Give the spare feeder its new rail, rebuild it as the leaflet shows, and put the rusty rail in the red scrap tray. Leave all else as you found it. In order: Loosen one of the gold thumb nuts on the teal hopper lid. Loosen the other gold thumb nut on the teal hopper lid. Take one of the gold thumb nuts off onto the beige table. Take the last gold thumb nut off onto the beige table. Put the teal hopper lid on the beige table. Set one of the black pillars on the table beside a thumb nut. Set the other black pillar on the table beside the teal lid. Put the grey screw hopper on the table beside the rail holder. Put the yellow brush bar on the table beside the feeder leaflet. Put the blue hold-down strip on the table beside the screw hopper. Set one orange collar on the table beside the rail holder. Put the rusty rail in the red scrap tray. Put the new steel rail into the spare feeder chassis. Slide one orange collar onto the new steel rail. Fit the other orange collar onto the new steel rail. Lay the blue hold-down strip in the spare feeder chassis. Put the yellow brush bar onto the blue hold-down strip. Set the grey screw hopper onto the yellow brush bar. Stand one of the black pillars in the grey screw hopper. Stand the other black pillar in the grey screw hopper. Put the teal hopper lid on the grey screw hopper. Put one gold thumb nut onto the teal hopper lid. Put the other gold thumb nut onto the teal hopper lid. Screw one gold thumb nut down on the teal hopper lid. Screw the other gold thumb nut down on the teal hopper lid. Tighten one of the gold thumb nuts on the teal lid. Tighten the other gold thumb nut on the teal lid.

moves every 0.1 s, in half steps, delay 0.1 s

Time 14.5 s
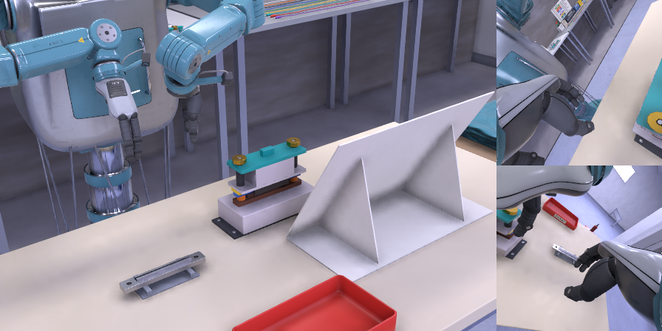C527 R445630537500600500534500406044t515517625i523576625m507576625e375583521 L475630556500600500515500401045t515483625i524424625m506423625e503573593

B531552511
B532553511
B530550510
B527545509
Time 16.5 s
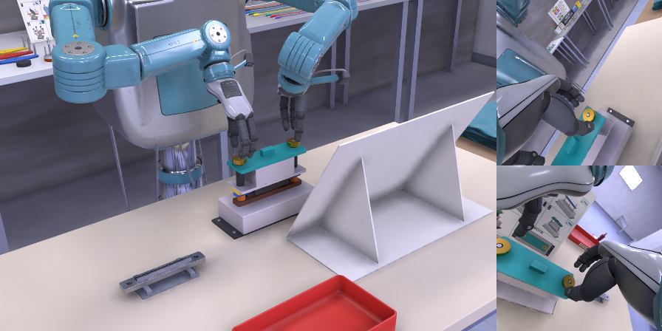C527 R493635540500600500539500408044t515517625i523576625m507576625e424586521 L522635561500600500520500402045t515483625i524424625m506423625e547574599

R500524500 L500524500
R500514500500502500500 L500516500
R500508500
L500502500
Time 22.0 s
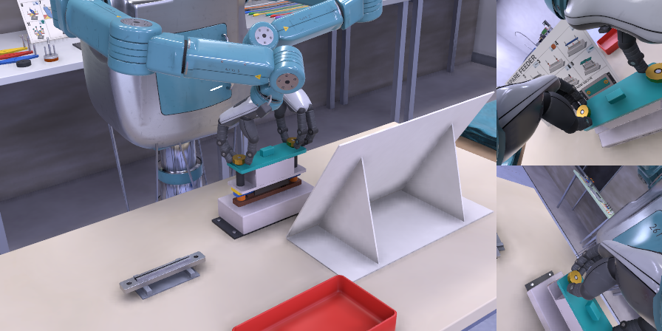C527 R493639541500600500415500553025t514525624i525564625m507566626e448577531 L522639560500600499427500569026t516476625i525436625m506434624e565576616

R502500500500546500500t500496500i500504500m500504500e480502487 L502502500502546500500t500503499i500495500m500495500
R500500502500588500500t501494500i499509500m500509499 L500500500500588500500t499506499i500492500m500493500e543474565
R500498502500608500500t501496500m500509499 L500500502500608502500i499493500m500495500
R500498502502610500500i499505500m499505500e416506462 L497500503500612502500t499503500m500497501
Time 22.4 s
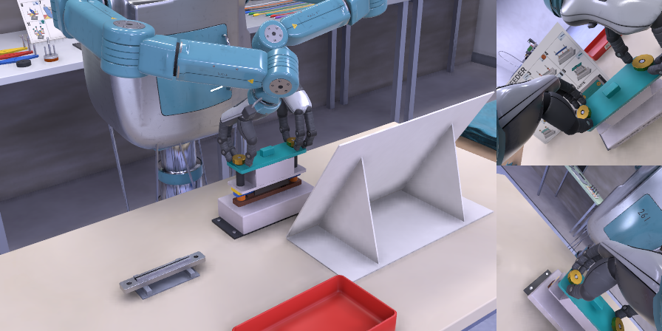C527 R493639541500600499446501584036t514521624i524571625m507572625e440578526 L522639560500600500462500592037t515480624i525429625m506428624e572572627

R498500500502600500500m499500500 L499500502500602502500t500500501
R500500498502588500500 L499500502500590502500e509450527
R500500500502580500500m500499500e429496479 L500500500500580502500
R500498500502568500500 L501498498499568502500t500499500
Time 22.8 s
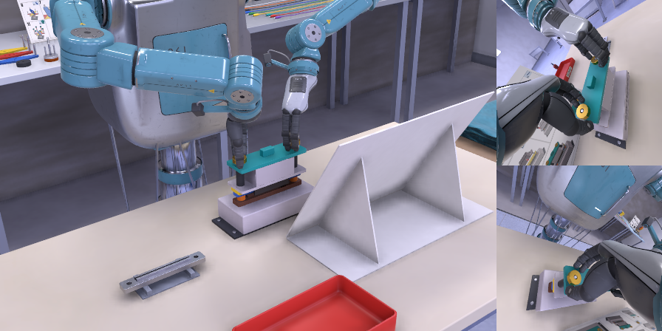C527 R493639541500600500514500599040t514519624i524574625m506574625e423578520 L522639561501600501532499595040t515481625i524426625m506426625e575562634

R500498500501558498500 L501498498499558502500
R500502500500554500500 L501500498500554500500e501518496
R500500500500554500500 L500498498500556500500
R500500500500564500500e455476495 L499500502500566500500
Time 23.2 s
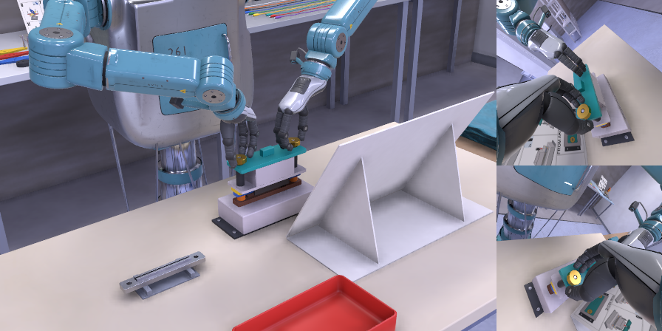C527 R493639541499600500555501584040t514519624i524574625m506574625e413576518 L522639560501600500569499572040t515480625i524426625m506426625e574564633

R500500500500576500500e458456496 L499500502500578500500
R500498498500580498500 L498500500500580502500
R500498500501572498500 L498500500499574502500
R499500502502564500500 L500500500498566500500
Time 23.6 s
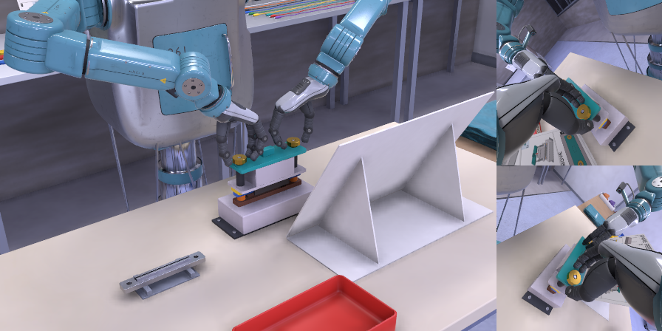C527 R493639541500600499590501543040t514519624i524574625m506574625e405567518 L522639561500600500597500526040t515480625i524426625m506426625e571574626

R499500502502562500500e490498501 L500500500500564500500
R500500500502568500500 L500500500502568500500
R500500498500576500500 L500500500500574498500e458502442
R501498498500582500500 L500500500500580498500
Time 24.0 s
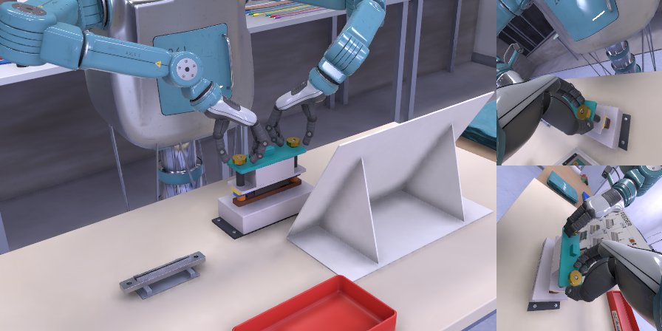C527 R493639541499600500600501496040t514519624i524574625m506574625e404569517 L522638561499600500597501476040t515480625i524426625m506426625e564576615

R504498499500594498500 L500500502500592498500
R501500498500606498500 L500502500500604498500e434496434
R501500498500612500500 L502502500500610498500
R500500500498608500500e601526517 L502500500500608498500e441486453
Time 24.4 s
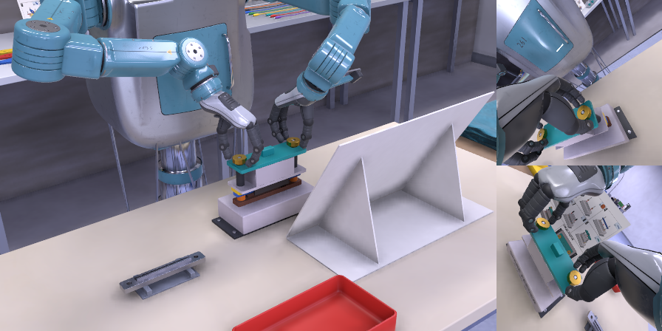C527 R493638541500600501573500431040t514519624i524574625m506574625e417577518 L522639561499600500558500419040t515480625i524426625m506426625e551576602

R500500502498572500500 L502500500500572498500
R500500502499530502500 L502498500500528498500
R498502500499506502500 L500500500
hold
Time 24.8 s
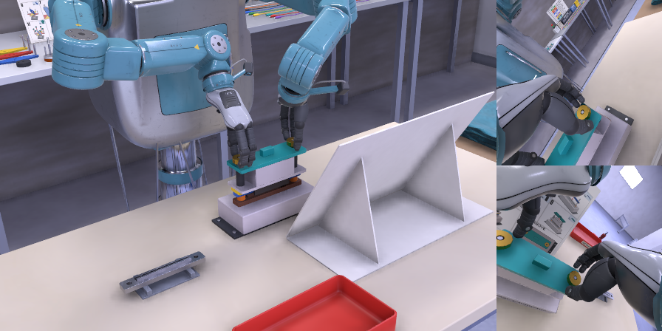C527 R493638541500600500537500407040t514519624i524574625m506574625e426579520 L522638561499600500519500402040t515480625i524426625m506426625e547575599

hold
Rt501502500i500498500m500498500 Lt500497500i500502500m500502500
Rt501505500i500495500m500495500 Lt500494500i500504500m500505500
Li500504500m500505500
Ri500495500m500495500 Lt500495500i500504500m500505500
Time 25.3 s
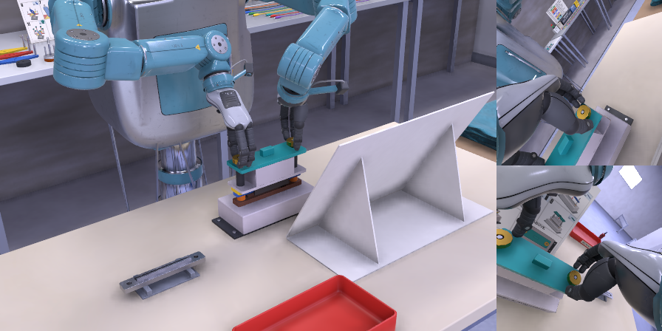C527 R493639541500600500538500407034t515522624i524571625m506571625e426579520 L522639561500600500519500402033t515477625i524429625m506429625e547575599

Rt500503500i500495500m500495500 Lt500495500i500504500m500505500
Rt500503500i500495500m500495500 Lt500500499i500504500m500505500
Rt500503500i500495500m500495500 Lt500501500i500504500m500505500
Rt500499500i500495500m500495500 Li500504500m500500499
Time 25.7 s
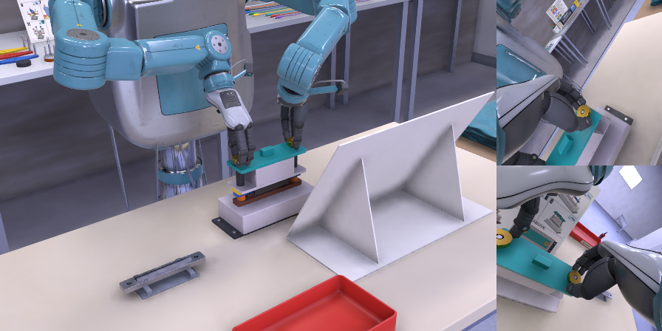C527 R493639541500600500538500407026t515525624i524566626m506566625e426579520 L522639561500600500520500402026t515475625i524433625m506434626e547575599

Rt500502499i500498499m500499499 Li500504500m500500499
R500500500t500509498i499496498m500497498 Li500505500
Rt501516496i499494497m500495497 Lt500493498i500502499m500504499
Ri499493498 Lt501488497i499504498m500506498
R500500500500496500500m500493498 L500500500500496500500t501484496i499505498m500508498
R502500500500458500500t501514497 L500500500500458500500t501489498i499505499m500506499
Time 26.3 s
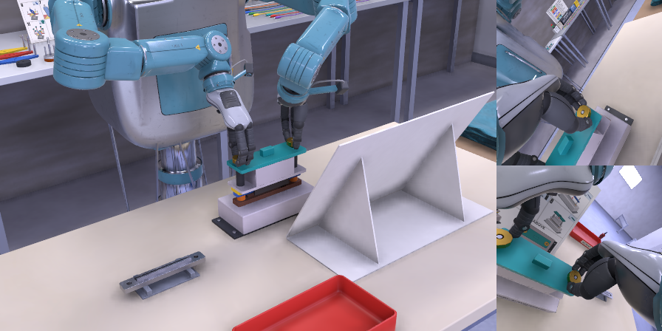C527 R493639541500600500538500408023t515527624i524564625m506564625e426579520 L522639561500600500520500402024t515474624i524436625m507435625e547575599

R502500500500414500500i499492498e423474482 L500500500500414500500
R500500500500392500500 L500500500500392500500m499506498e559506547
R500500500500388500500 L500500498500390500500t501488497i499505498m499507497
R500500500502398500500 L500500498500400500500t502486496i499506498
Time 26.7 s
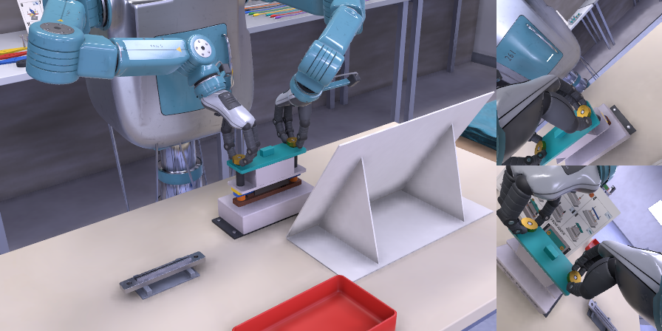C527 R493639541499600500584500446022t516526624i524564625m507564625e409573517 L522638561500600500573499431023t515474624i524436625m506435625e558576608

R499500502502410500500e465456501 L500500498500410502500t502485496i499507498m500508497e555496562
R499500502502418500500 L500500500500418502500
R500500500502428500500 L502500500500428500500t501485496
R500500498500436500500 L502500500498436500500
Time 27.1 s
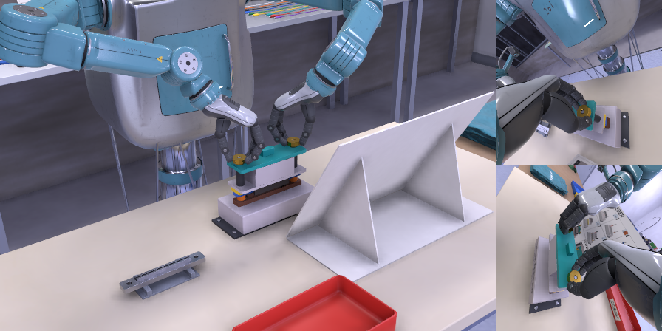C527 R493639541499600500600501509022t515527624i524564625m507564625e405564518 L522638561500600500599500489023t515473624i524436625m507436625e568576621

R500500498500440500500e515496502 L500500500498438500500e529484548
R500500500500436500500 L502500500500436500500
R500500500500426500500 L501502498500426500500e521462542
R500500500500418500500 L501502498500420498500e512438530
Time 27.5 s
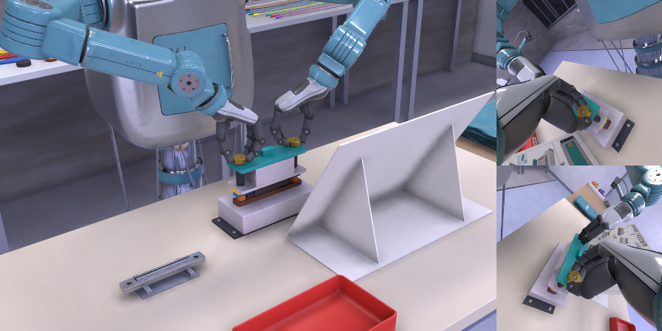C527 R493638541500600500585500553022t516527624i525564625m507564625e408568517 L522638561500600500593500537023t515473624i524436625m507436625e574570630

R500500500500424500500 L502500500500426500500
R500500500500438500500 L502502500500438500500
R500500500500446500500 L502502500500448500500
R500500500500448500500e524510506 L502502501500450500500e499486504
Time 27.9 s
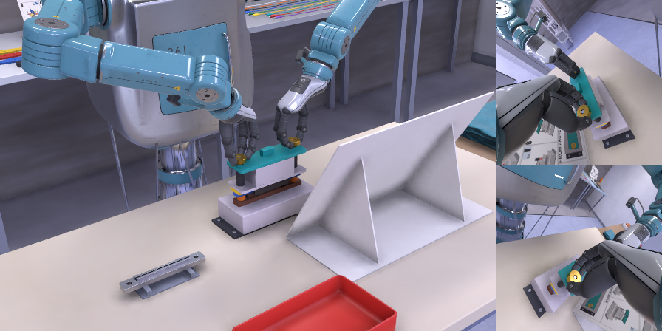C527 R493638541500600500548500588022t516527624i524564625m507564625e417574518 L522638561500600500563500577023t516473624i524436625m507436625e573557632

R500500500500444500500 L500502502500444500500
R500500500498428500500e566502516 L500502502500428500500t500487497i499506498e519582518
R500500500498414500500 L502502500500414500500t501486496i499507498e510598506
R500500500498404500500 L504502499500400500500t502485496i499506498
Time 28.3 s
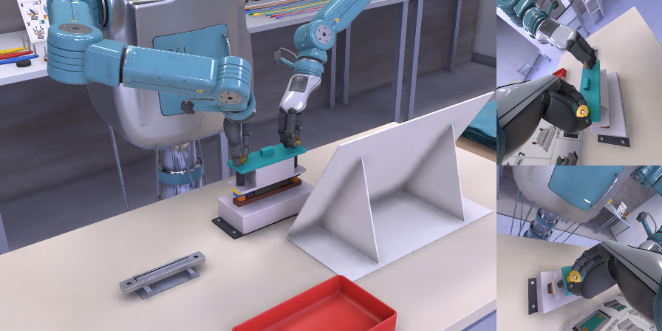C527 R493638541500600500501500600022t516527624i525564625m507564625e430576522 L522638561500600500522500598023t514473624i524436625m507435625e575569634

R498502500498394500500 L504502499500390498500m499509497e472538439
R500500498498388500500 L504500499500386498500
R500500498499390502500e570488538 L502500501500388498500e447520412
R500500500499426502500 L502500501500424498500
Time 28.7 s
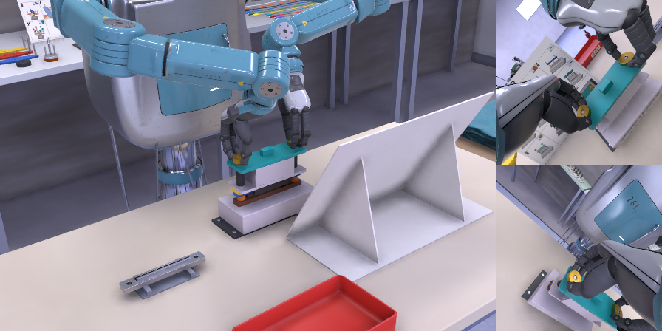C527 R493638541500600501430500572022t516526624i524564625m507564625e447575529 L522638561499600500446500584023t516474624i524436625m506436625e567576620

R500500500498470500500 L502500500501468498500
hold
R500500500500500500500
hold
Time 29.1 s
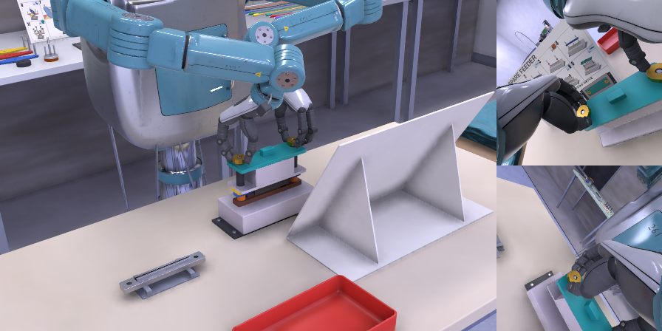C527 R493638541500600500416500554022t516526624i524564625m507564625e449574531 L522638561500600500427500568023t516474624i524436625m506437625e565577616

Rt501512497i498494499m500495498 Lt500487497i499505499m500506498
Rt500505499i499498499m500498499 L502500501500500500500t500494499i500502500m500503499
Rt500499500i500501500m500501500 Lt500501500i500499500m500499500
Rt500499500m500501500 Lt500501500m500499500
Rt500498500i501502500m500502500 Lt500501500i500498500m500498500
Rt500498500i500502500m500502500 Lt500502500i500497500m500497500
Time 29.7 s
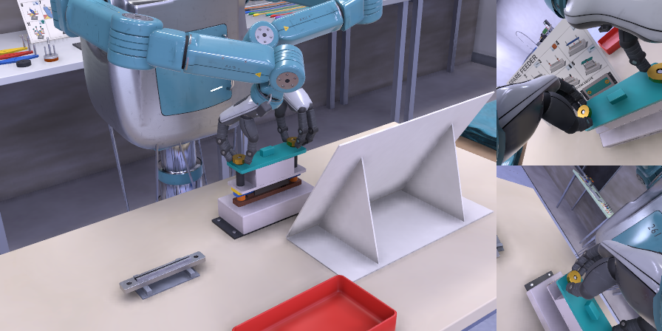C527 R493638541500600500416500554026t516524624i524565625m507565625e449574531 L522638561500600500427500568026t516476625i524435625m506435625e565577616

R500500500500502500500t500496500i500505500m500505500 L500500500500504500500t500504500i500495500m500495500
R500500500500536500500t500494500i500507500m500508500 L500500498500538500500t499506500i500493500m500492500e519484526
R500502500500582500500t500497500i500506500 L498502499500582502500t499504500
R500502500500606500500m500504500e433508463 L498502500500608502500t499501500i500496500e550472582
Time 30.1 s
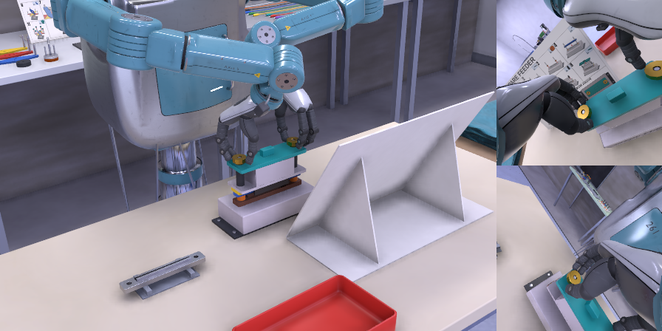C527 R493638541500600500427500569036t516520624i525571625m507572625e444576528 L522638560500600500441500581037t516481625i524429625m506429625e569574622

R500500500500612500500 L499500502500614500500t500499500
R502498500502602500500i499501500e419498465 L499498502500604500500
R500498500501590498500 L498498500500590502500e513456534
R500500500501582498500 L500498500501582504500e501446510
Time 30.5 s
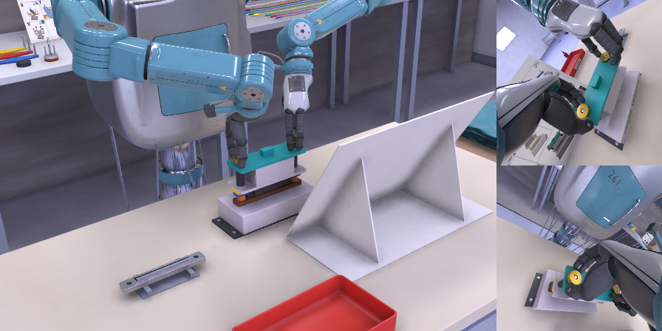C527 R493638541499600500496500600039t516520624i524574625m507574625e428575521 L522639561501600501515499599039t515480625i524427625m506426625e575567634

R500500500502570500500 L502498500499572502500
R500500498502560500500 L501498498499562502500
R501500498500556498500 L501498498500556502500e495492489
R500500500500558498500e451480494 L500500498500556500500
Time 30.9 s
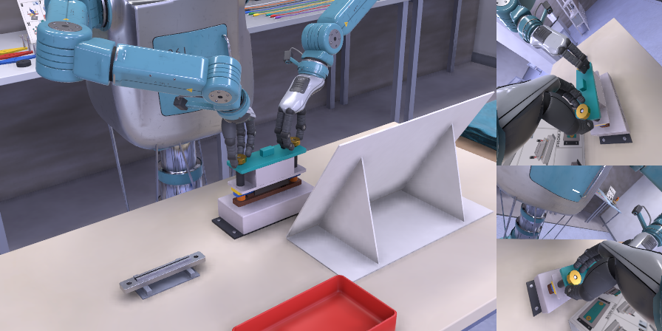C527 R493638541500600500545500589039t516520624i523574625m507574625e415574518 L522639561500600501561499579039t515480625i524426625m506426625e574561633

R500500500500568500500 L498500499500568500500
R502498500500578500500e463450499 L498500500500578500500
R500500500502576500500e478432504 L499500502499580502500
R500498500501566498500 L498498500499570502500
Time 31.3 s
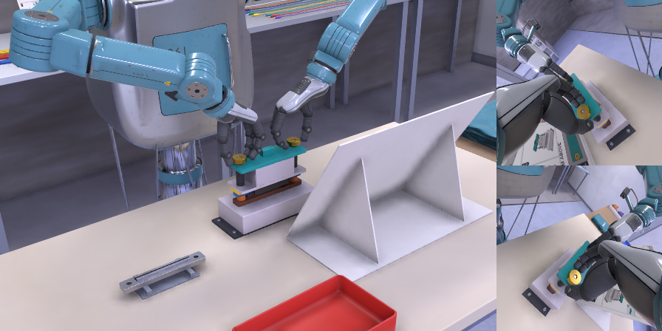C527 R493639541499600499583501555039t516520624i523574625m507574625e408564518 L522638561501600500592499539039t515480625i524426625m506426625e573571628

R499500502502558500500e497456505 L500500500500558500500
R499500504502554500500 L500502500500554500500
R500500500500556500500e480536495 L502500500500556500500e472506456
R500498500500570500500e477574491 L500498500500570498500
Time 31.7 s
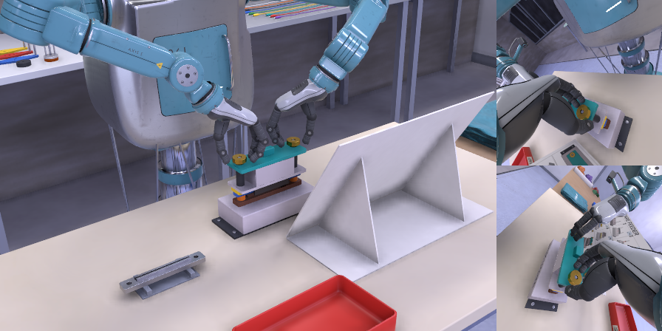C527 R493638542499600500599501516039t516520624i523574625m507574625e407560518 L522638561499600500600501495039t515480625i524426625m506426625e568575620

R499500496500586500500 L498500500500582498500
R503500495500596498500 L500502500500594498500
R505498497500606498500 L502502500500604498500e433498430
R502500500500612498500 L502502500500610498500
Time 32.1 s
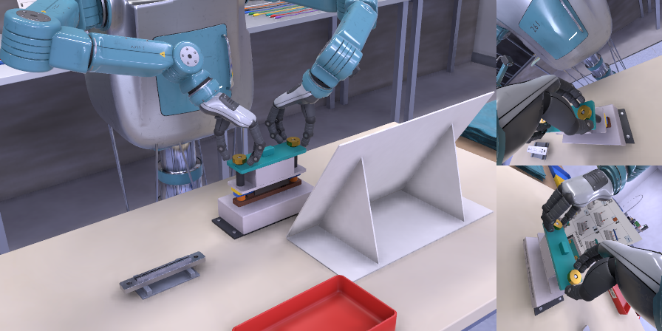C527 R493639541499600501588501453039t516520624i523574625m507574625e411572518 L522638561499600499578500437039t515480625i524426625m506426625e556576606

R500500500498614500500e601526517 L502500500500612498500e437488446
R500500500498584500500 L500500500501584498500
R500500502499540502500 L502500500501540498500
hold
